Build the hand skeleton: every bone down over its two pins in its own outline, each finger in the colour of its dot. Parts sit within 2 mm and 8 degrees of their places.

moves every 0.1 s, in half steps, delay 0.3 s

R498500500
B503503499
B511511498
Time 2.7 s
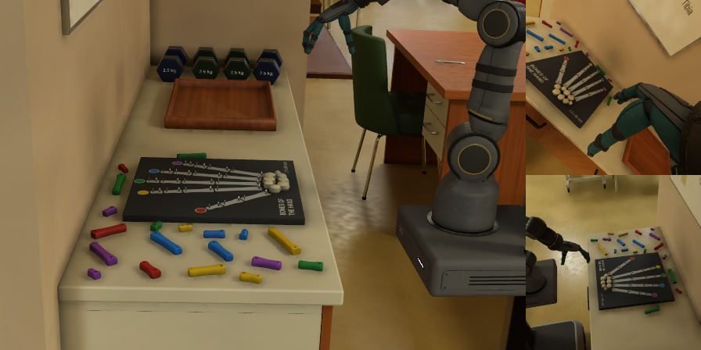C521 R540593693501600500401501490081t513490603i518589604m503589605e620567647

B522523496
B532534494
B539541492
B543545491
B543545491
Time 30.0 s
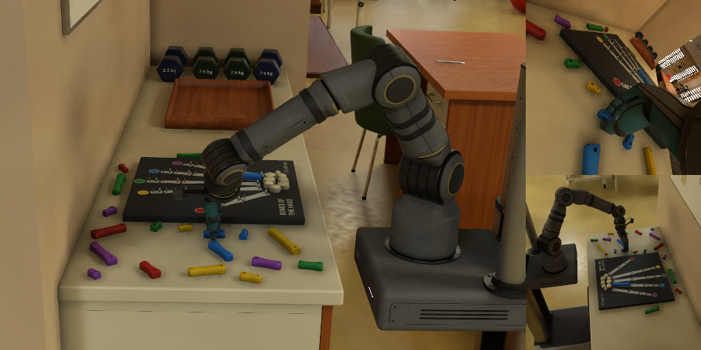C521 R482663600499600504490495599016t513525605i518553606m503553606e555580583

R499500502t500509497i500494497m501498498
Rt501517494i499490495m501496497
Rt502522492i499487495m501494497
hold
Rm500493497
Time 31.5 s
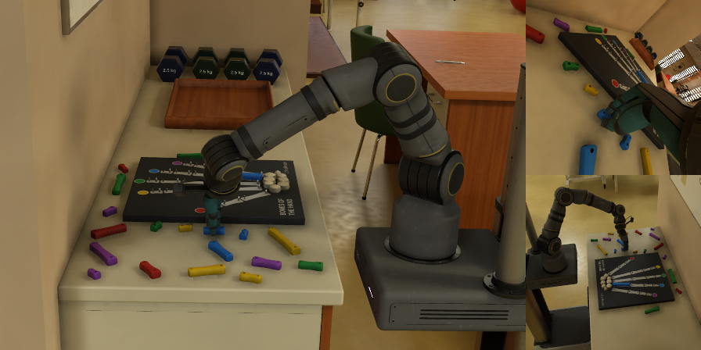C521 R482661600499600504490495599008t513528604i518548606m504549605e556579584

R488474539
R480484565500504500500
R473488586500504500500
R470490603500506500500
R467488610500506500500
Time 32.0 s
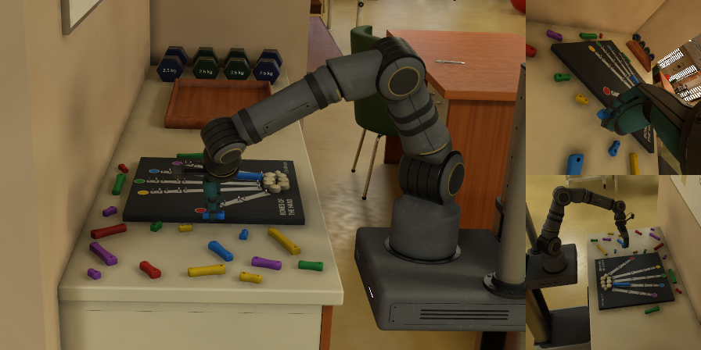C521 R481654603499600505490495599008t513528604i518548606m504549605e558577586

R467488617500506500500
R465490617500506500500
R465494617500506500500
R465498615500506500500
R464500613501506502500
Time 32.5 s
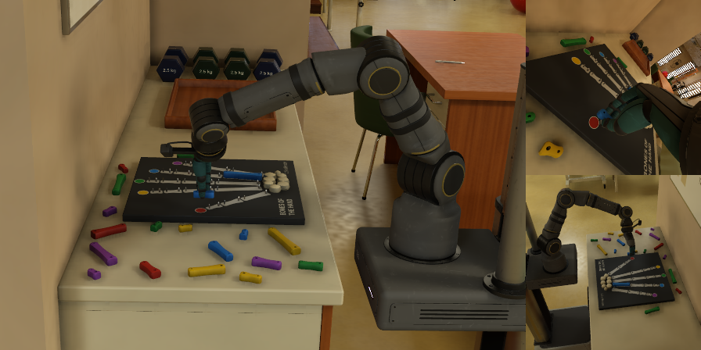C521 R475652624500600504495496600008t513528604i518548606m504549605e553578591

R465504615501506502500
R465506617501506502500
R465510617500506500500
R468510612500506500500
R472510603
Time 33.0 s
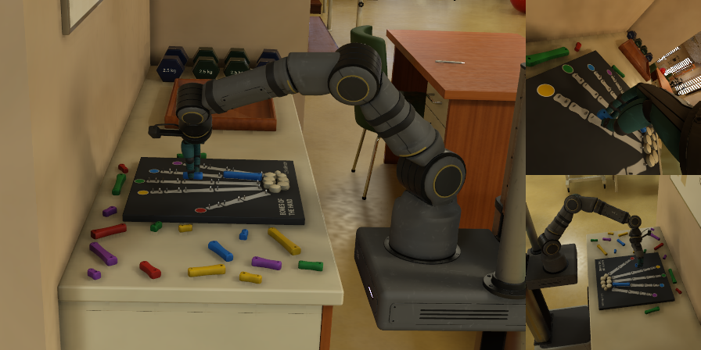C521 R467651648500600504499496600008t513528604i518548606m504549605e543583597

R477510585501504502500
R483510567
R490514540
R495516520i499486494
hold
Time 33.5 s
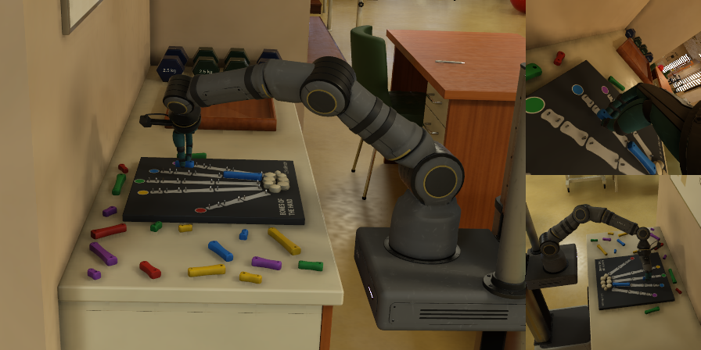C521 R461653668500600504503496600008t513528604i518548606m504549605e532592608

R500508500
hold
hold
hold
hold
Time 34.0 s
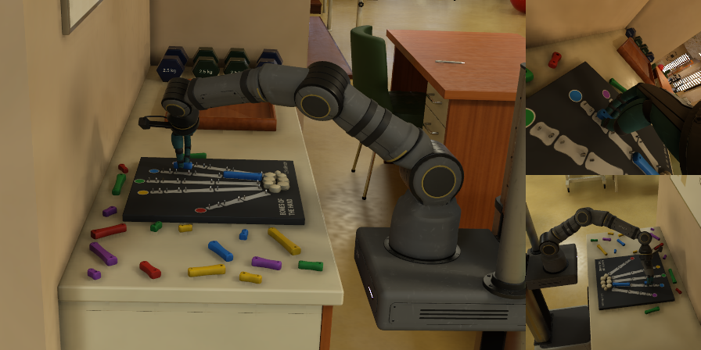C521 R460656673500600504503496600008t513528604i519548606m504549605e530595611

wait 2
R500498500
hold
Rt504520492
hold
R500500500
hold
R500500500500504500500
R501502502500508500500
R501504502500510500500
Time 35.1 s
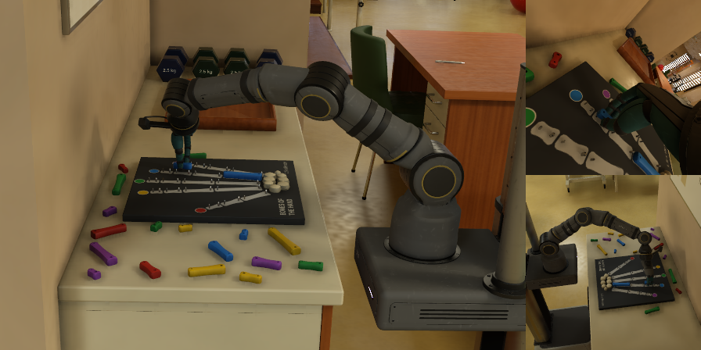C521 R460656673500600504503496600008t514528604i519548606m504549605e530595611

R502506501500508500500
R501506502
R500506500
R498506501
R500506500
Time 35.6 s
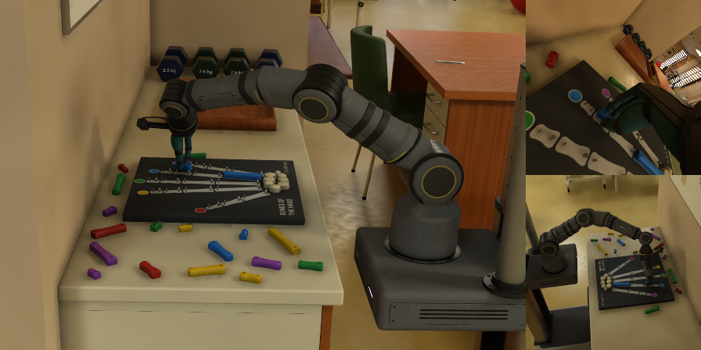C521 R460657673500600504508496600008t514528604i519548606m504549605e529596611

R500504500
hold
hold
R500502500
R500506500
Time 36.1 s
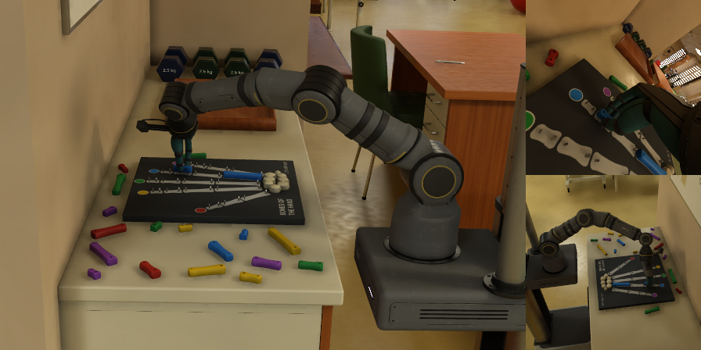C521 R460658673500600504509496600008t514528604i519548606m504549605e529597611

R500508500
R500508500
hold
hold
Rt502515495i498489496m500496499
R500500500t500505499i499496499m500498500
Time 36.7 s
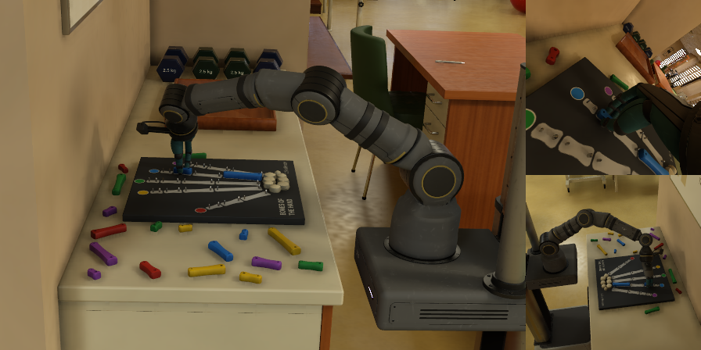C521 R460659673500600504509496600008t514528604i519548606m504549605e529597611

Rt500499500i500501500m500501500
R501498502t500499500i501501500
R500492500t500498499i501502499m500502499
R500484500t500498500i500502500m500502500
R500472500t500495500i500507500m500506500
R500466500t500494500i499508500m500507500
R500472500t499496500i499506500
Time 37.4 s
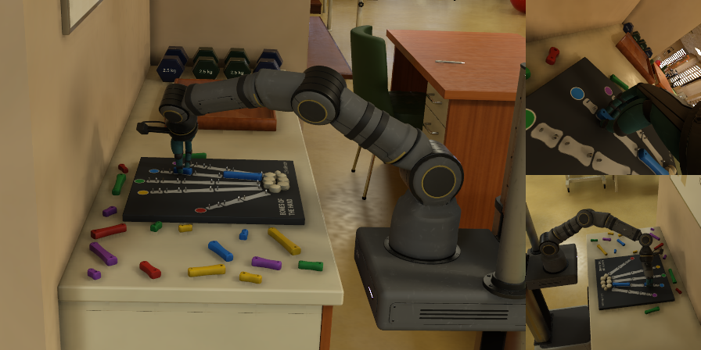C521 R460659673500600504509496600013t514526604i519551606m504551605e529597611

R500482500
hold
hold
hold
R510498485
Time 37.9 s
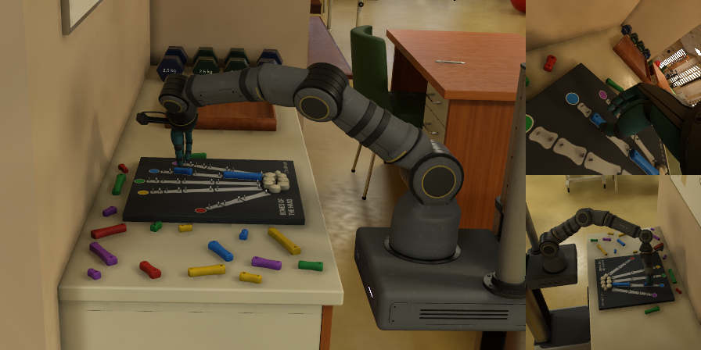C521 R460654673500600504509496600025t513520604i518558606m504558605e530595611

R522494467
R538490442
R550486424
R560488407
R566492398
R567494393499502498500
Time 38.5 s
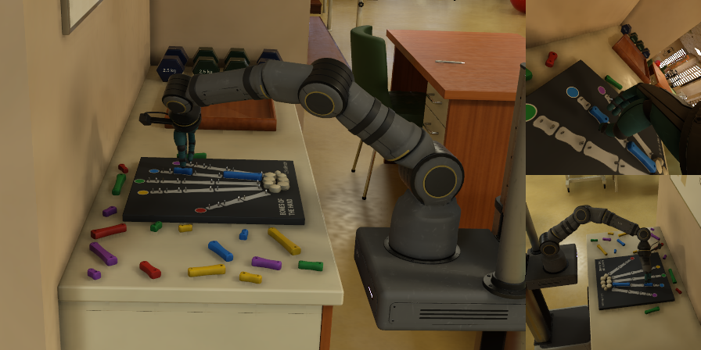C521 R463653668499600504508496600025t513520604i518558606m504558605e533592607

R569494393
R568496391
R569498388
R569500388
R569498388
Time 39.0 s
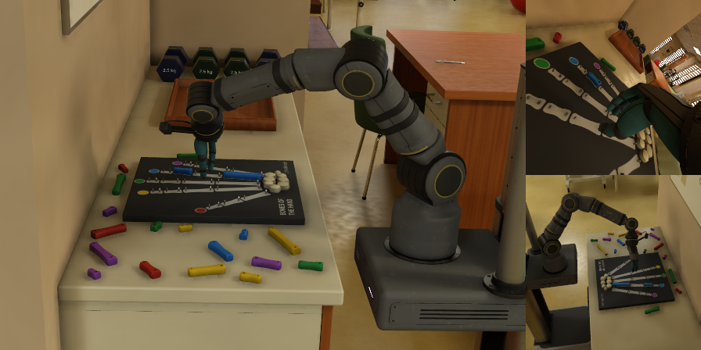C521 R476651648499600505509496600025t513520604i518558606m504558605e547580597

R569498388
R570498390499502498500
R568500391
R567500393
R567500393
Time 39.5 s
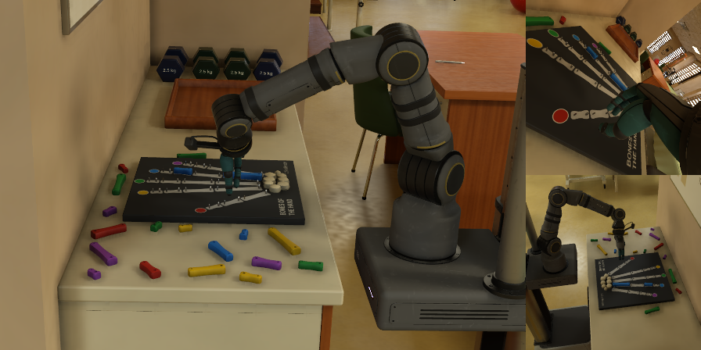C521 R491651624499600504509496600025t513520604i518558606m504558605e562572595

R569502393
R568504391
R568506391
R567510393499502498500
R567512393
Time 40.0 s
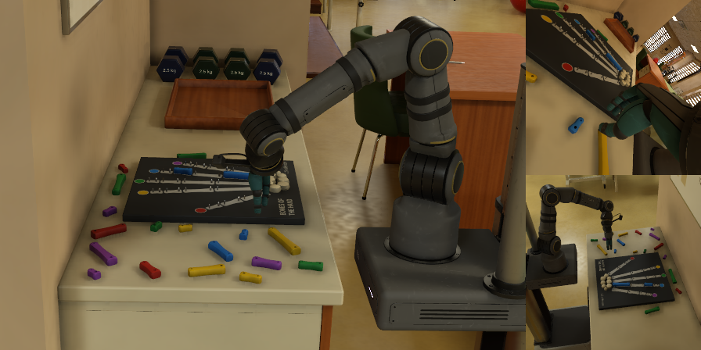C521 R504651604499600505509496599025t513520604i518558606m504558605e571569597

R565514396
R562514400
R552514416
R539512436
R521506461
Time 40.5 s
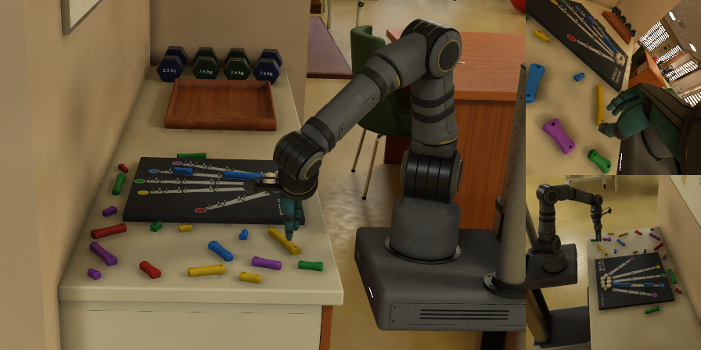C521 R520653579500600505510495599025t513520604i518558606m504558605e573570593

R510502483
R501500496
hold
hold
hold
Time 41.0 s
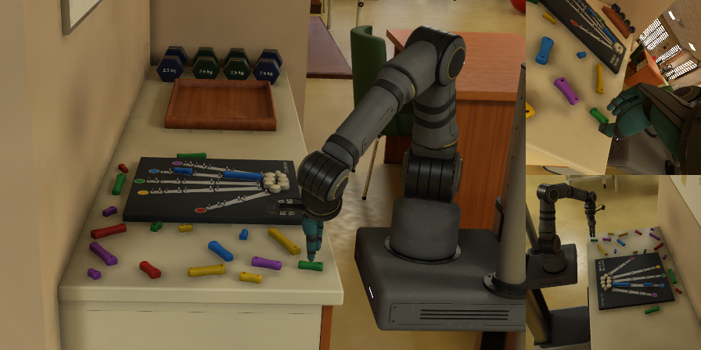C521 R528655566500600505510495599025t513520604i518558606m504558605e574571588

hold
hold
R497500503
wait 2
R495502514498502501500
R494508524498504501500
R493514529
R495520526
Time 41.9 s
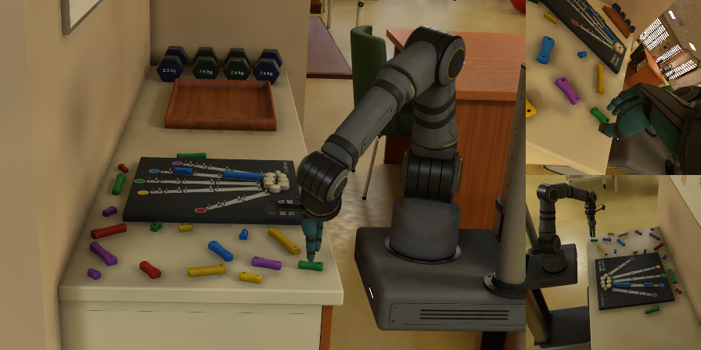C521 R527655566500600504510496599025t513520604i518558606m504558605e574572587

R496524518500502500500
R499526511
R499526504
R499522502
R498516501
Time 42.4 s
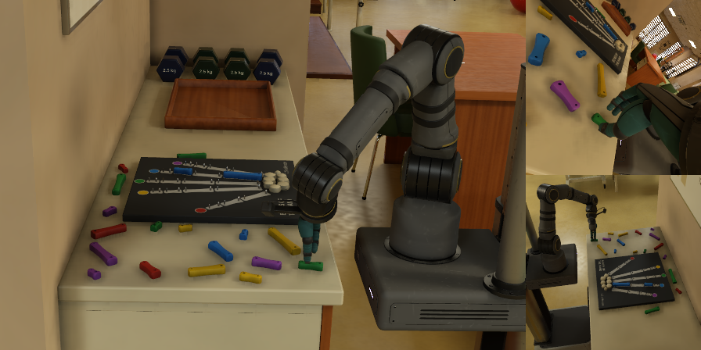C521 R526658571500600504512496599025t513520604i518558606m504558605e574571589

hold
R499504502
hold
hold
hold
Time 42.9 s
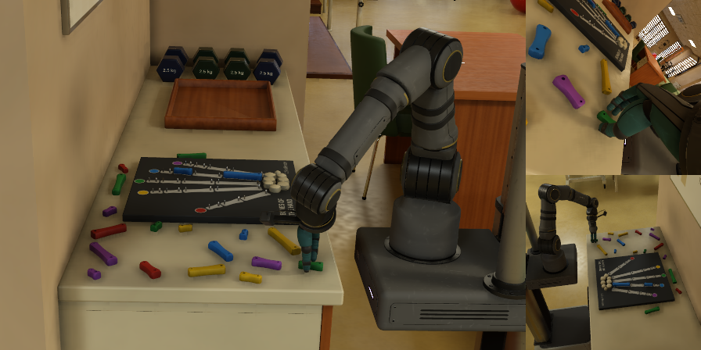C521 R526663571500600504513496599025t513520604i518558606m504558605e573572586

hold
Rt500505500i500493500m500495500
hold
R500498500t500505500i500493499m500495500
Rt500504500i500493499m500495500
Rt500504500i500494500m500495500
Rt500504500m500495500
R499500502t500499500i500501500m500495500
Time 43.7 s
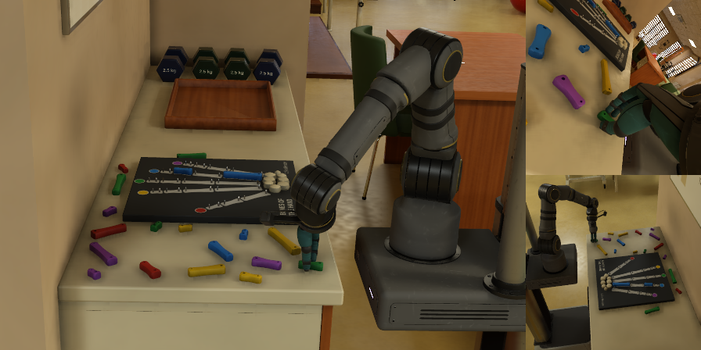C521 R526663571500600504513496599016t513525604i518552606m504554605e573572586

Rt500504499i500496498m500499499
Rt501513496i499491496m500497498
Rt502521493i499486495m500496497
Rt502522492i499486495m500494498
Rm500494497
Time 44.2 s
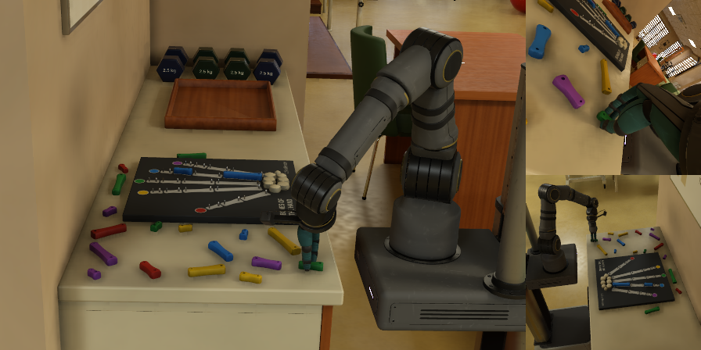C521 R526663571500600504513496599011t513525605i518549606m504548606e573572586

Ri498486494
Rt503520492
R499498502
R501492502
R501484502
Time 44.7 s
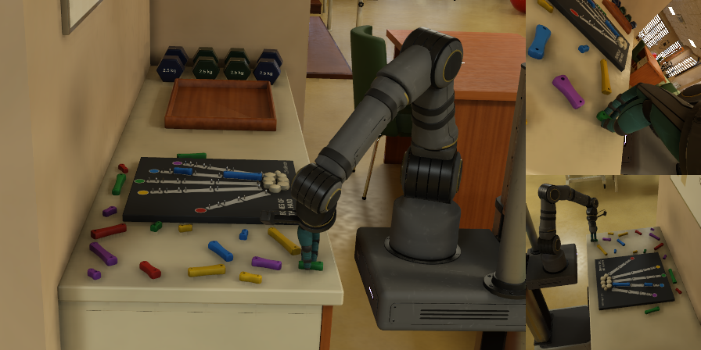C521 R526663571500600504513496599008t512528604i518547606m503548605e573572586

R498474501
R498466501
R496458501
R492460508
R481470524
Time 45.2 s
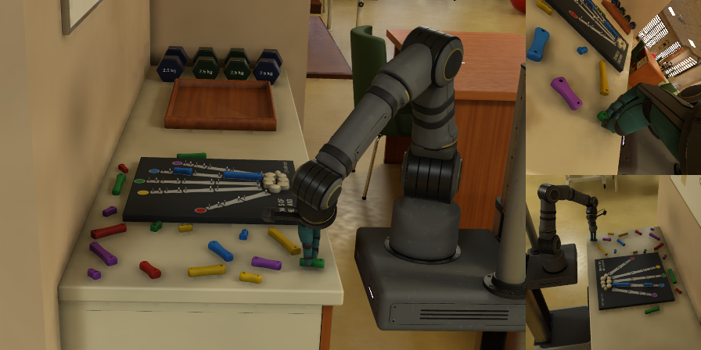C521 R526661571500600504513496599007t512528604i516547606m503548604e573572588

R466482544500498500500
R450488567
R435490584500496500500
R428492594
R423492599500496500500
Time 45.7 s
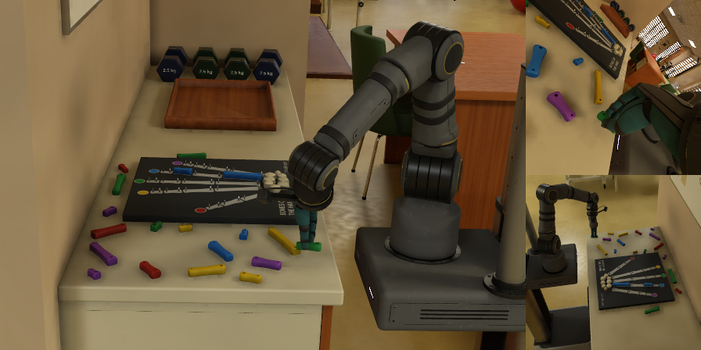C521 R524654574500600504512496599007t512528604i516547605m503548604e574570592

R420492602500496500500t502519493i501485494m500496499e482502501
R417492601
R417494601501496502500
R417494599501496502500
R417496601501496502500t503512495m500496498
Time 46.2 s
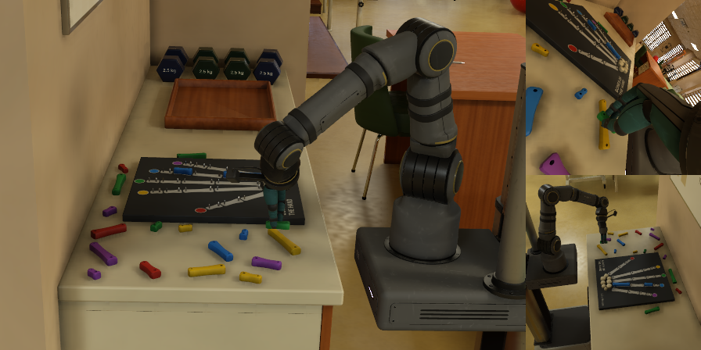C521 R509652592500600503510497599007t512528604i517547606m503548604e571570595

R417496601501496502500
R416494603501496502500t502496503i499501502m500498501
R416496603501494502500t502496503m500498502
R418500603t502498503
R420504602501496502500t501500500i499498499m501500500
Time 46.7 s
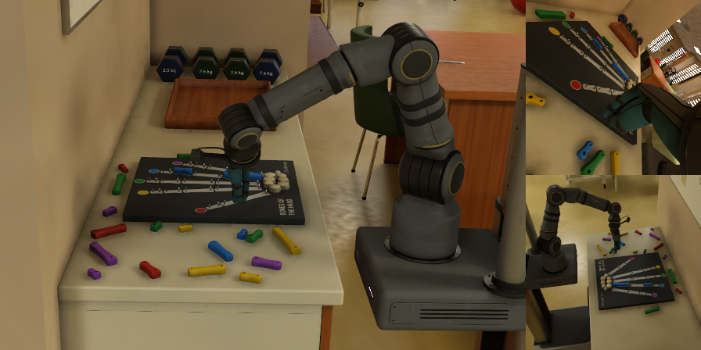C521 R494651611500600503508497600000t511538601i519540603m503544604e563573593

R420506602501496502500t502509497i499493497m501497498
R417508601t503517493i498488495m501494497
R417510601501496502500t504520492i498487494m500493497
R419512598501496502500t504518492
R424512595501494502500
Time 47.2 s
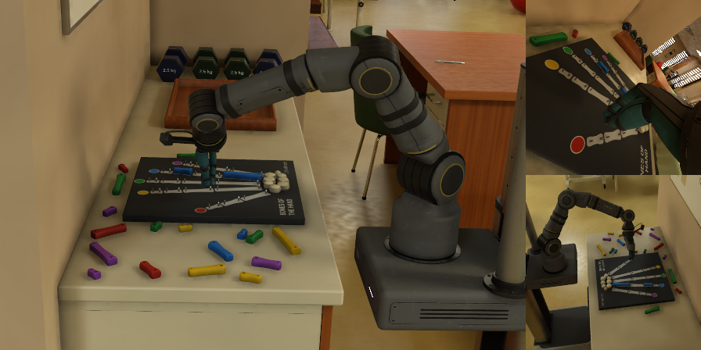C521 R475651634500600503505497600000t511535604i518541605m504543605e549579593

R433512582
R445512566
R460514544
R477518523
R489516507
